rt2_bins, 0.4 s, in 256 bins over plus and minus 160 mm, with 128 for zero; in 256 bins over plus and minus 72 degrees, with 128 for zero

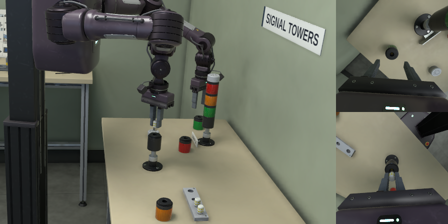R 359 -13 934, 0 0 -100, -83 55 0, 16. L 539 414 877, -1 0 -100, -57 -82 1, 68. Base. Camera 382 -1548 1538, 1 94 -34, 100 2 8

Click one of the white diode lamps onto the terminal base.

0 127 128 128 128 128 128 254 132 128 117 128 127 129 97 128 128 128
